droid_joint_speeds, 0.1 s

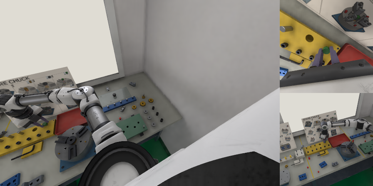R joints -6 85 -88 68 84 -89 28, 728 409 899, 0 0 -100, 71 -70 0, 23. Torso joints 682. Base. Head -26 49. Camera 241 -34 1471, 60 -29 -75, -44 -90 0

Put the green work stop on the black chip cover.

[0.04, 0.12, 0.12, 0.09, 0.06, -0.16, 0.05, 0.99, 0.000, 0.000, 0.000, 0.00, 0.00, 0.00]
